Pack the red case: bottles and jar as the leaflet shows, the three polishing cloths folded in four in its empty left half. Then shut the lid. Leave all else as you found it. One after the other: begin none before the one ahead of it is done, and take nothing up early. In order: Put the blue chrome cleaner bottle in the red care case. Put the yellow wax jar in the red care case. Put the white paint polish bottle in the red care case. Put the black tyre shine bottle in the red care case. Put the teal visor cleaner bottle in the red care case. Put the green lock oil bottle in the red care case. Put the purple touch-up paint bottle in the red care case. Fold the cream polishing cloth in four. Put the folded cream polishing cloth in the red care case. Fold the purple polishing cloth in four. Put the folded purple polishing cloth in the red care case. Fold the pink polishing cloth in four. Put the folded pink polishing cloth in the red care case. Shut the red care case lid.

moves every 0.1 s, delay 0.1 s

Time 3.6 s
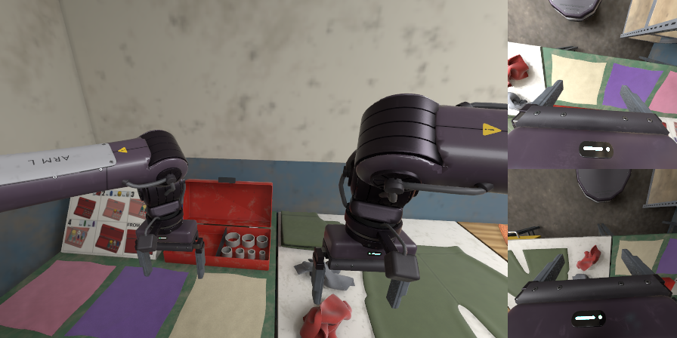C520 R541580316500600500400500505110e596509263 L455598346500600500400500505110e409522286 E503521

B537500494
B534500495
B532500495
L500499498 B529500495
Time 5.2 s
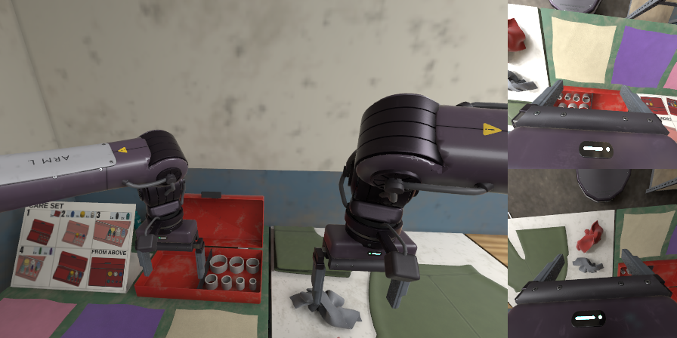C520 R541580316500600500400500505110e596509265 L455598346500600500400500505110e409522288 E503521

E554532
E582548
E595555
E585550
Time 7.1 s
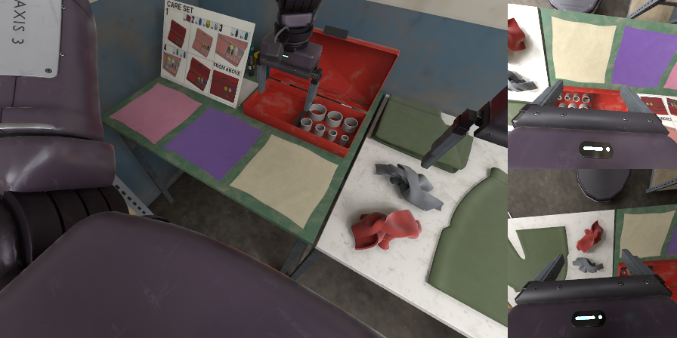C559 R578567294500600500415500552110e603496223 L518584361500600500415500552110e450509332 E531559

hold
hold
hold
hold
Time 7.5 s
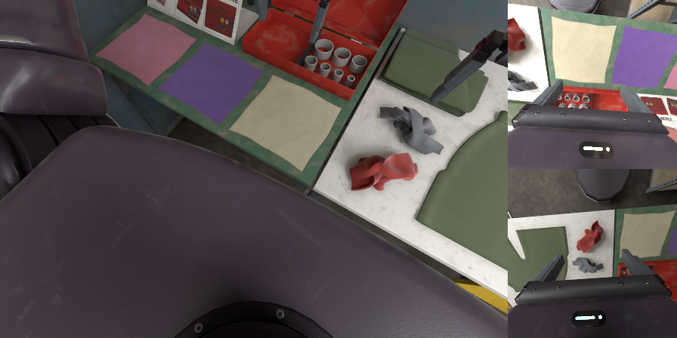C568 R578565297500600500415500552110e603494226 L518582364500600500415500552110e450507335 E531569

hold
hold
R499500498500483500500
R499500498500467500500e500500502
R500499499500461500500e501502503
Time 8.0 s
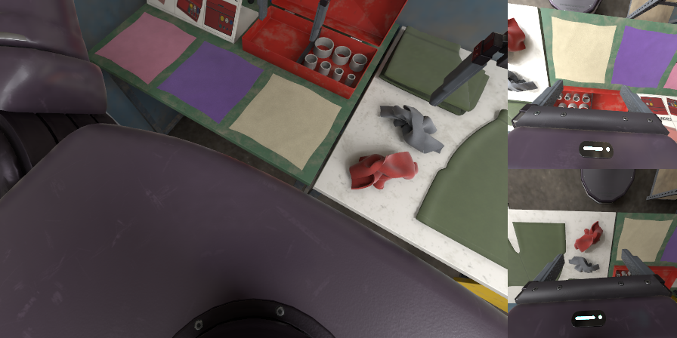C569 R578565297500600500410500543110e603493226 L518582364500600500415500552110e450507335 E531569

R500499499500461500500
R500500499500461500500e500500502
R499500499500461500500e501502503
R499500499500461500500
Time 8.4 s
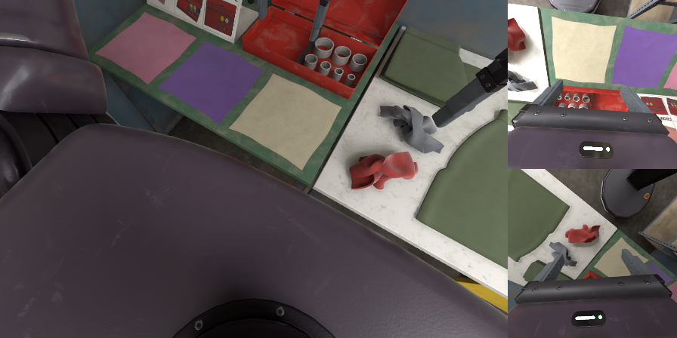C569 R578565297499600500403499478110e603493226 L518582364500600500415500552110e450507335 E531569

R499499499501461500500e500500502
R500499498501461500500e502502503
R500500498500464500500
R500500499500478500500
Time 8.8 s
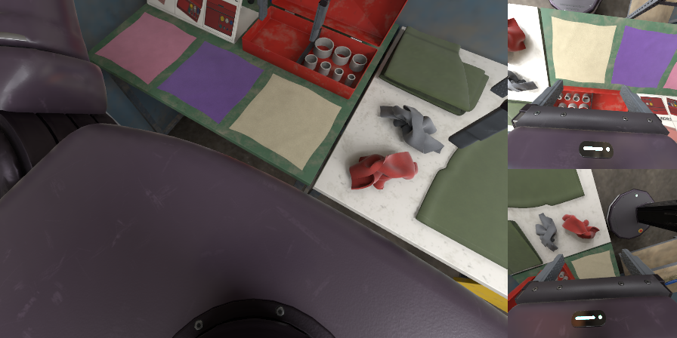C569 R578565297499600500432500427110e603494226 L518582364500600500415500552110e450507335 E531569

R499499499
R499499499500499500500
hold
hold
hold
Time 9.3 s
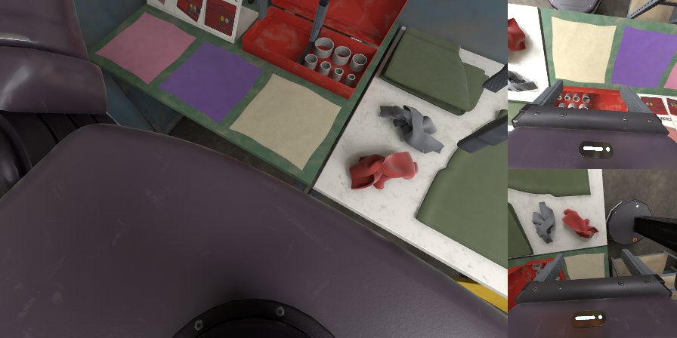C569 R578565297499600500442499419110e602493226 L518582364500600500415500552110e450507335 E531569

hold
R499499498
hold
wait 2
B501503498
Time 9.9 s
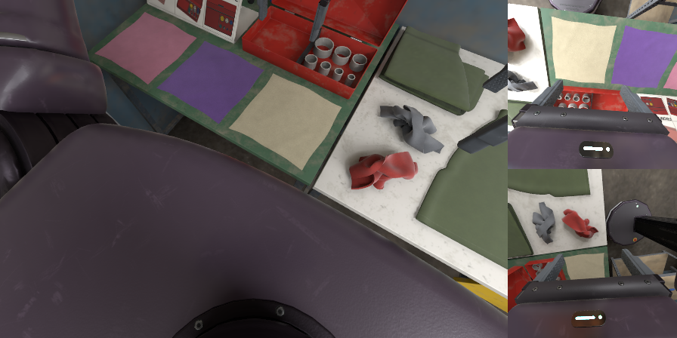C569 R578565297499600500442499419110e603493226 L518582364500600500415500552110e450507335 E531569

B504510491
B507520481
B511531471
B514540462
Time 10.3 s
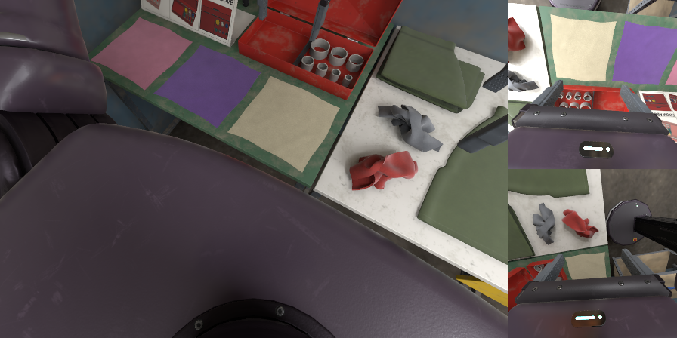C568 R578565297499600500442499419110e603493227 L518582365500600500415500552110e449507335 E531569

R496499502500500499500 B518548456
B520553451
B521556447
B522557445
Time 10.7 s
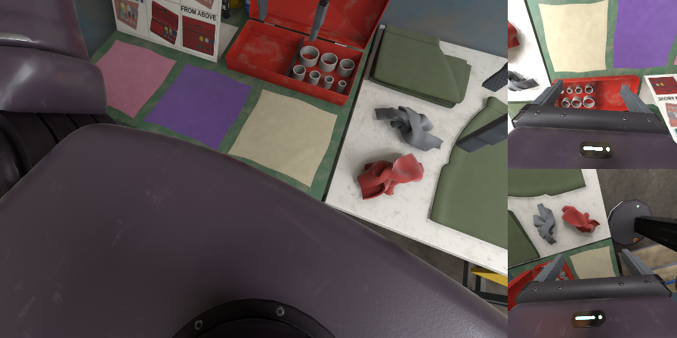C569 R578565297500600500442500419110e605493226 L518582365500600500415500552110e450507332 E531569

B522557446
B521555448
B519550453
B516544459
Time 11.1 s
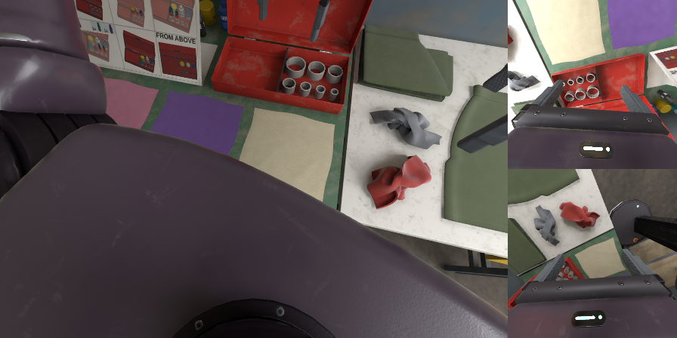C569 R578565297500600500442500419110e605493225 L518582364500600500415500552110e450507332 E531569

B513536466
B510527475
B506516485
hold
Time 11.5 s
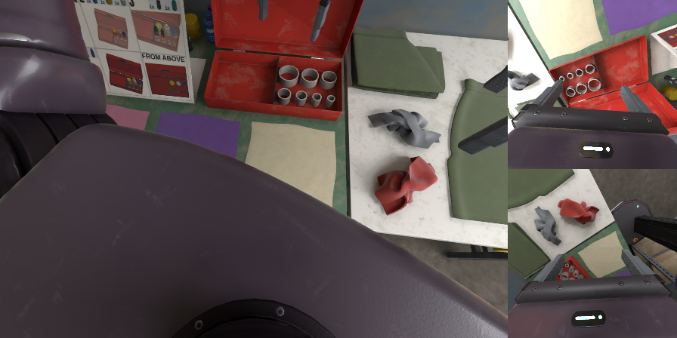C569 R578564296500600500442500419110e604493224 L518582364500600500415500552110e451506333 E531569

hold
hold
hold
hold
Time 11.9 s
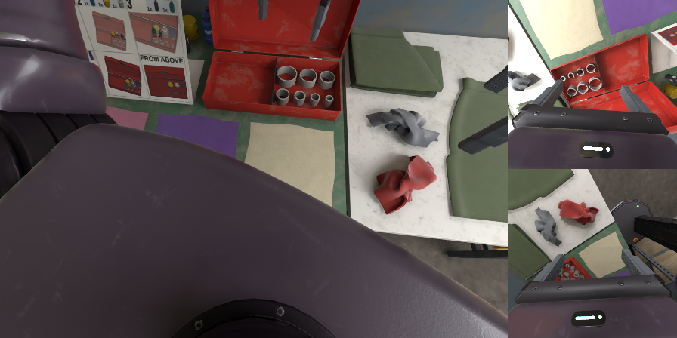C568 R578564297500600500442500419110e602493226 L518582364500600500415500552110e449507336 E531569

hold
hold
hold
hold
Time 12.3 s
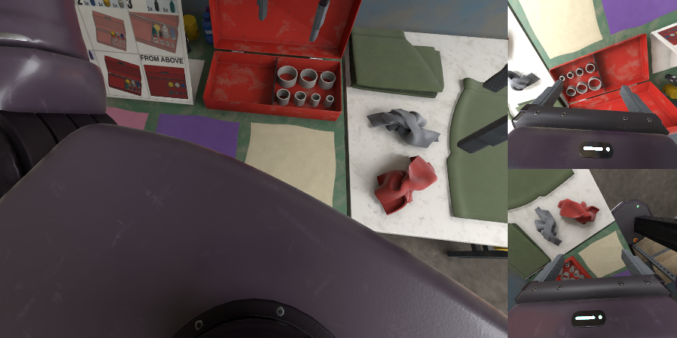C569 R578565297500600500442500419110e602493225 L518582364500600500415500552110e450507335 E531569

hold
E502496
E510478
E522450
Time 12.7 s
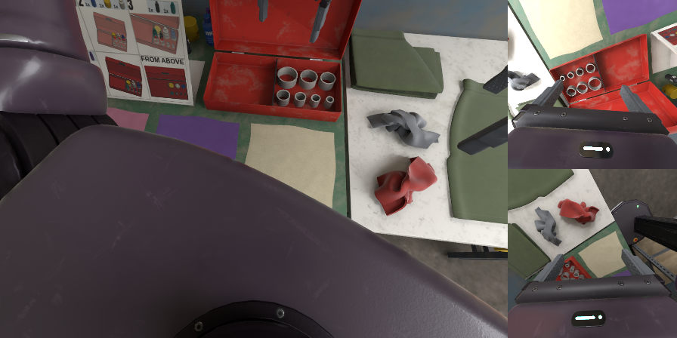C568 R578565296500600500441500419110e602493225 L518582364500600500415500553110e450507335 E532568

E534423
E540411
E535422
E522450
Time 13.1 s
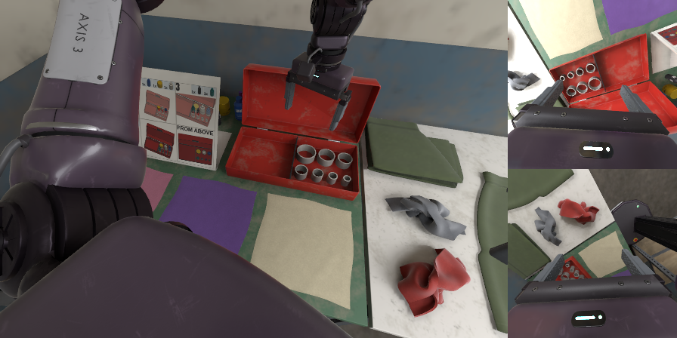C550 R586569279500600500431500428110e600498205 L536587355500600500423500564110e464511336 E540550

hold
hold
hold
hold
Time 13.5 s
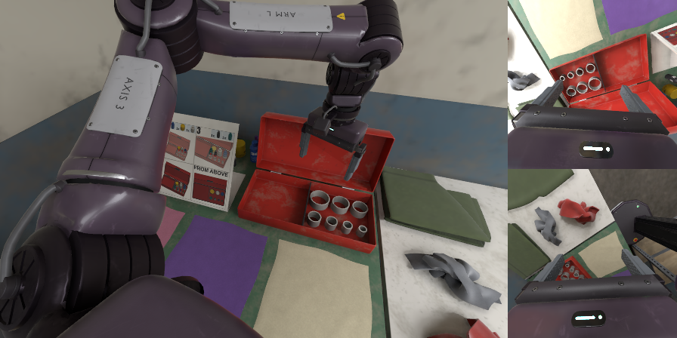C543 R588572273500600500427500432110e598500198 L542589351500600500427500568110e470514336 E543543

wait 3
R499495499e500496503 L499495499e503496500
R499489499e500489503 L499488499e503490500
R499482499e500483503 L499482499e503483500
R499477498e499479503 L499477499e504480499
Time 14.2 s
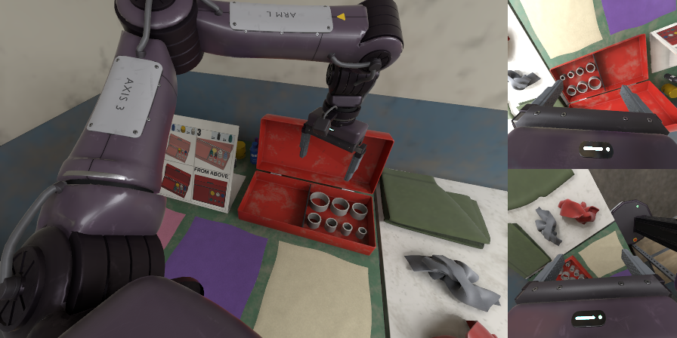C543 R588572273500600500427500432110e598499198 L542589351500600500427500568110e470513335 E543543

R499473499e498477502 L499473498e504478499
R500476499e499478503 L500476498e504479499
R500478499e500479503 L500478499e504480500
R499479499e500480503 L499479500e504480500
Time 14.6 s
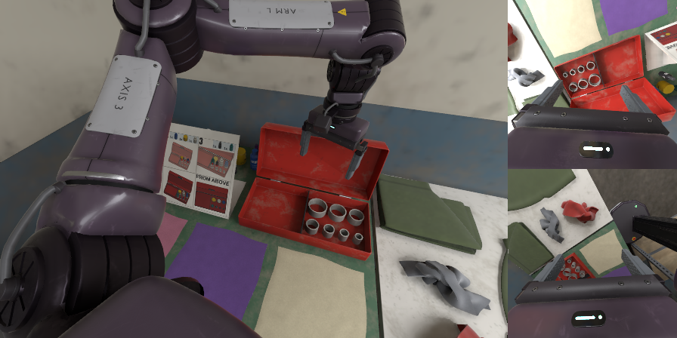C543 R588570273500600500427500432110e597499198 L542588351500600500427500568110e470513335 E543543

R499480499e500480503 L499480499e503480500
R499480498e500480503 L499480498e503480500
R499479498e500480503 L499478499e503480500
R499479499e500480503 L499479499e504481500
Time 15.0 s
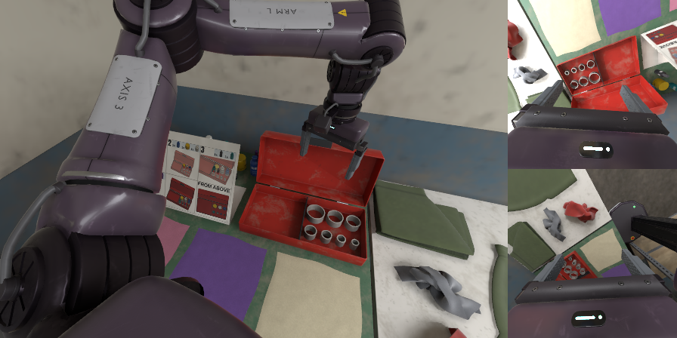C543 R588570272500600500427500432110e597499198 L542588350500600500427500568110e470513335 E543543

R499480499e500480503 L500480499e504481500
R499482499e501481503 L499482499e504481501
R500486499e503483503 L499486499e503483502
R500492499 L499493499e503491501
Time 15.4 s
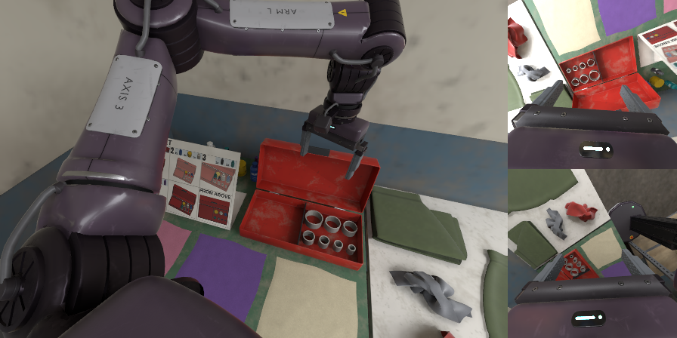C543 R588570273500600500427500432110e597499198 L542588351500600500427500568110e470513335 E543543

R499498499
hold
hold
L499498498
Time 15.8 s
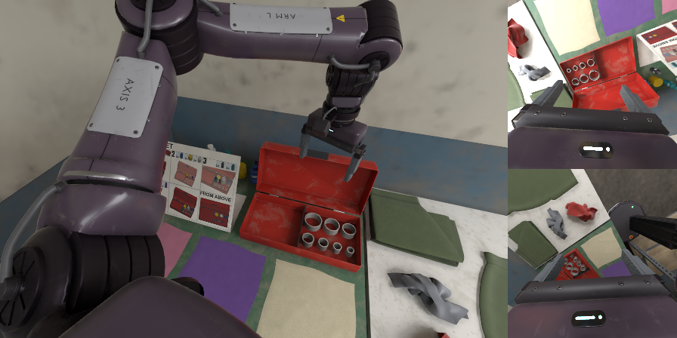C543 R588572273500600500427500432110e598500198 L542590351500600500427500568110e470514335 E543543

R499499498
B503503500
B511510500
B521518500
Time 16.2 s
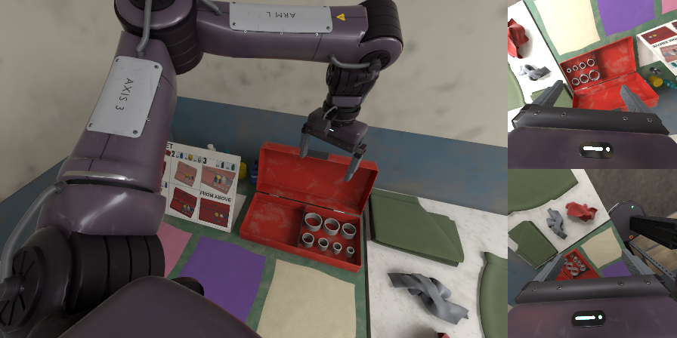C543 R588572273500600500427500432110e598500198 L542589351500600500427500568110e470514336 E543543

B529526500
B535532500
B540536500
B542537500
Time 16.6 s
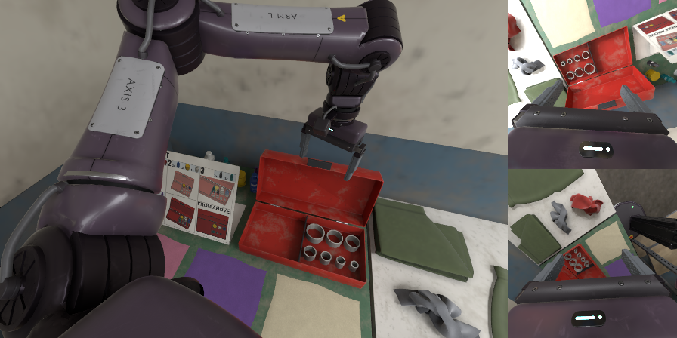C542 R588572274500600500427500432110e597500200 L542590352500600500427500568110e470514337 E543543

B540536499
L499497495 B536533499
B531528500
B524521500
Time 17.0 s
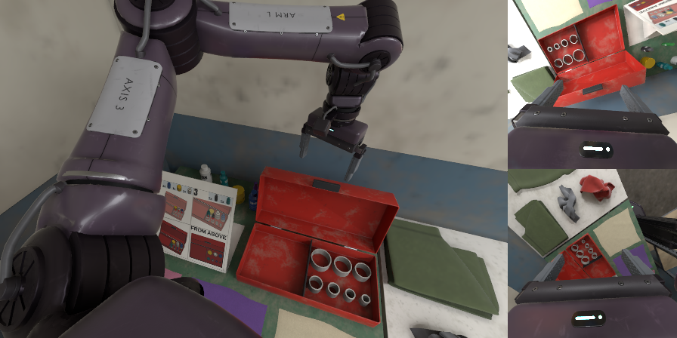C543 R588572272500600500427500432110e598500199 L542590350500600499427500568110e469514337 E543543

B515513500
hold
hold
hold
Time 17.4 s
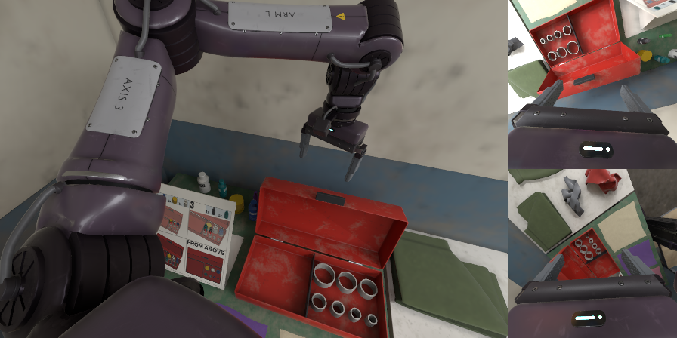C543 R588572271500600500427500432110e598500195 L542590349500600499427501568110e469513333 E543543

hold
hold
hold
hold
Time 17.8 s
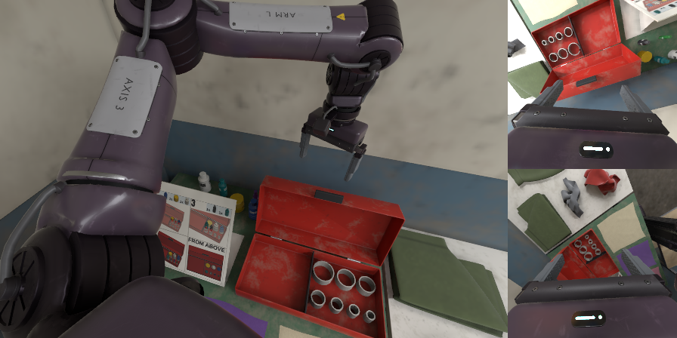C542 R588571273500600500427500432110e598500199 L542589351500600500427500568110e470514337 E543543

hold
hold
hold
R501501493500502500500 L493502503501502499496e496498499
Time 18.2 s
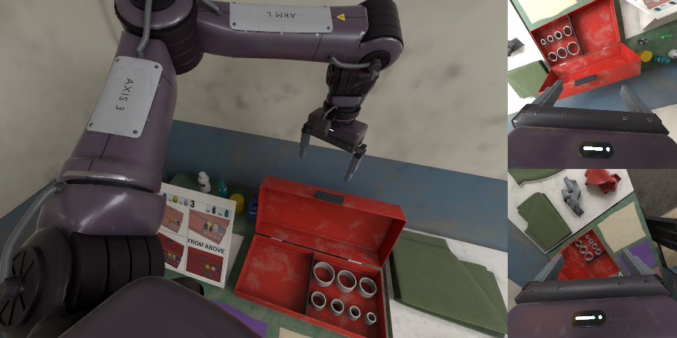C543 R588572272500600500427500432110e598500197 L542589350500600500427500568110e469514335 E543543

R504503490500504500500e500500492 L485506510501505498489e487495499
R506505484500506500500e498498485 L476509516501508498500e478495498
R506506479500507500500e498498481 L470511520502511497482e472499500
R506506477500508500500e498499479 L467512522502512496500e469506502
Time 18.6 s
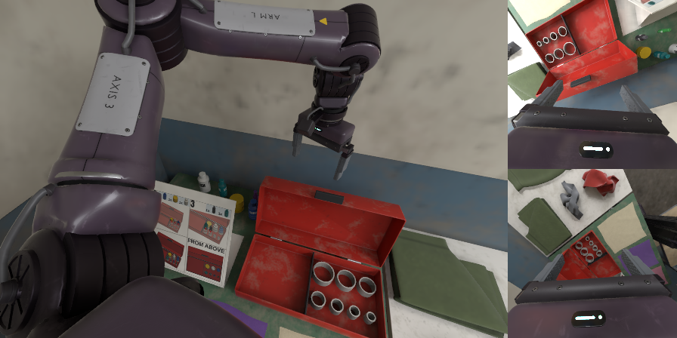C543 R590573268500600500423500436110e597500193 L536592355502600501432501573105e463512335 E543543

R507506476500509500500e497499480 L467511521502511496493e469510503
R508507477500509500500e496500480 L467512522502511497500e470512503
R509507477500508500500e496500481 L468512522502511497493e472513501
R509506477500508500500e495500481 L469512522502511497500e472516501
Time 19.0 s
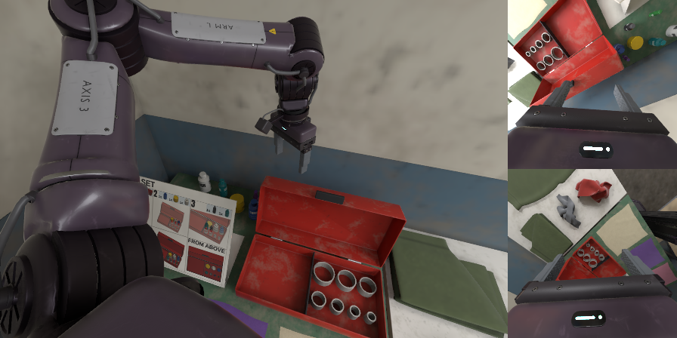C543 R593576259500600500415500447110e597500183 L522597365508600503446502584085e448516336 E543543

R508506477500508499500e494500481 L468512522503511497493e472522502
R508507477500508499500e493500482 L468512521503511497500e472525501
R508507476500509500500e493500483 L468512521502511496492e475525500
R508506476500509500500e493500483 L469512521502511496500e478524498
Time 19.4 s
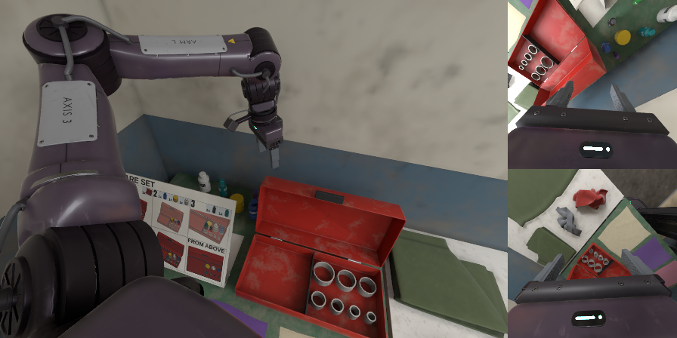C543 R597579249500600500410500457110e594500173 L509603375514599504461502592071e434525336 E543543

R508506476500508500500e492501484 L471514520503512497497e482523498
R509507476499508500500e491501485 L477518517502512497500e488520499
R510507477499509500500e491500486 L484521514502512497500e493518501
R509507477500509500500e490500486 L490526510501513497500e498517503
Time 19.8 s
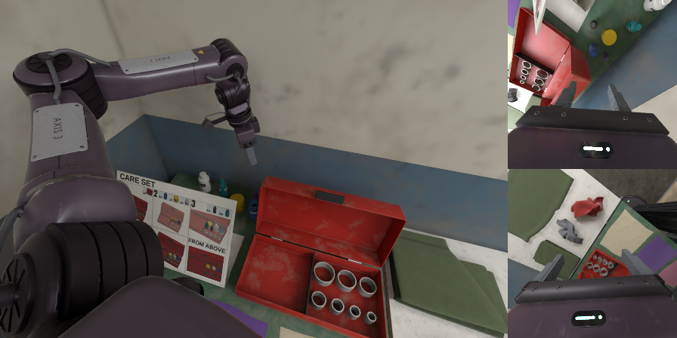C543 R601583239500600500405500470110e591501164 L497610385520598504479501598060e425536335 E543543

R509507476500508499500e489500485 L495529508500514497500e502515504
R509507476500508499500e492503486 L498531506500514496500e505513505
R508506476500508500500e492503487 L499531505501514496500e507511505
R508506476500508500500e490501489 L499531505501514497500e509510506
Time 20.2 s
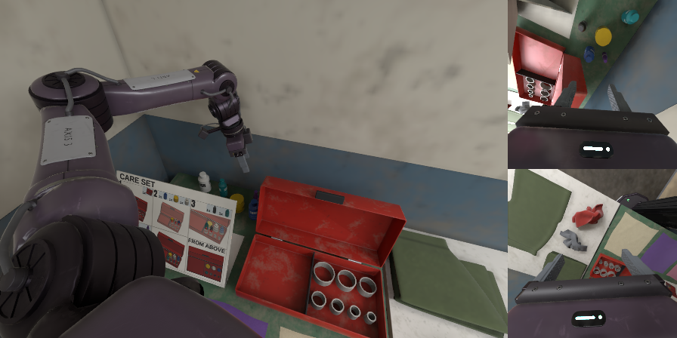C543 R605586229500600500402500483110e586503156 L493623389526597499500501600060e425543336 E543543

R508507477499508500500e491502490 L499530505501513497500e512510507
R506506481499507500500e493501493 L499525504500510497500e510510506
R504504486500505500500e494499496 L499517503500507498500
R502501492e496497499 L499508501501504499500
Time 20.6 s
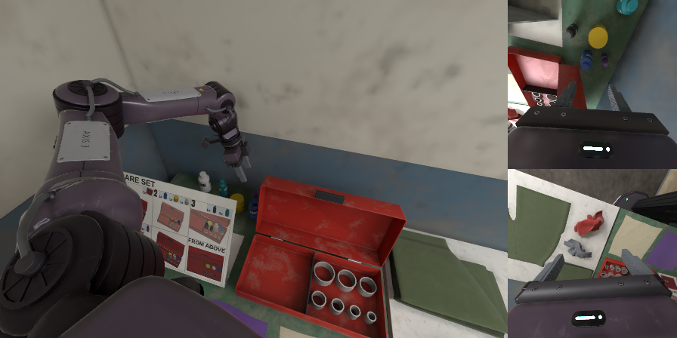C543 R608589221500600500400500494110e582504151 L493636392529595494519501598060e429547339 E543543

hold
hold
L500499499
hold
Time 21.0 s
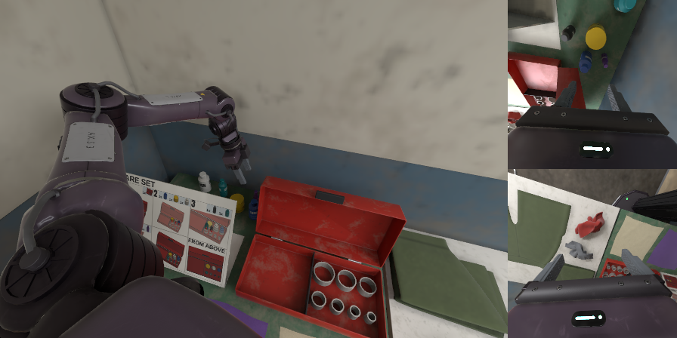C543 R609589219500600500400500496110e580504150 L493639392530595493522500597060e430548339 E543543

hold
R501500498 L500498498
hold
hold
R500500498
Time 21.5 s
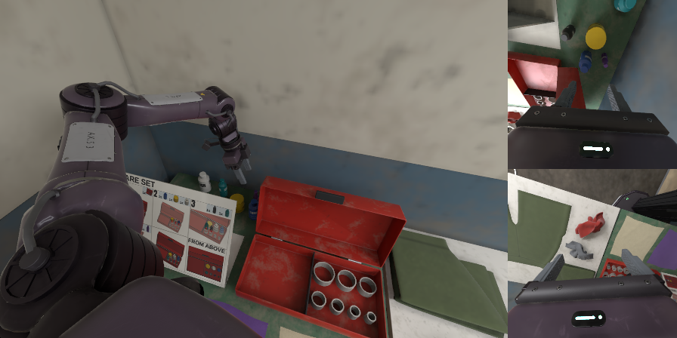C543 R609589219500600500400500496110e580504150 L493639392530595493522500597060e430548339 E543543

hold
hold
L501505497
L501513494500500500503
L502521492
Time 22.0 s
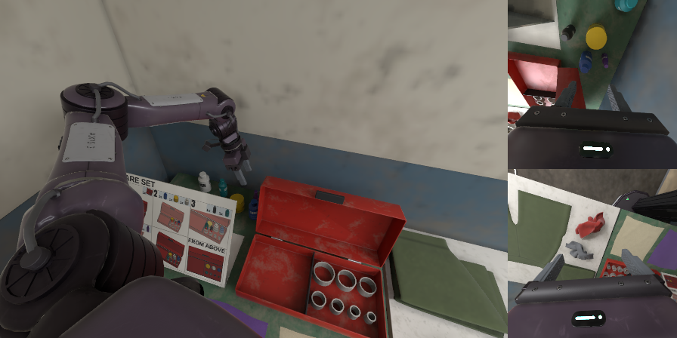C543 R610589219500600500400500496110e580504150 L493641392530595493522500597060e430548339 E543543

L503526491500500500496
L504528489
L504528489500500499491
L505529490
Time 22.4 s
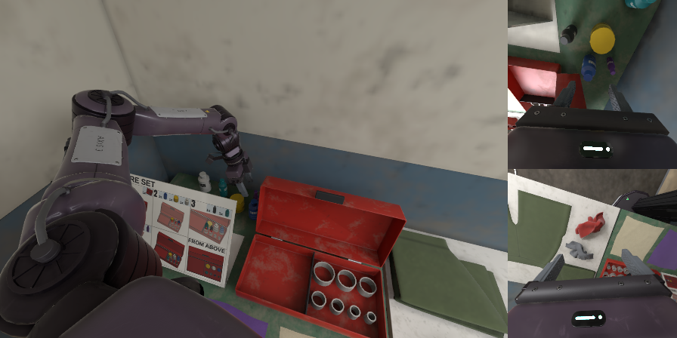C543 R610589219500600500400500496110e580504150 L494651389530595493522500597063e431551340 E543543

L505529492500500500500
L506528493
L507528495
L508528496
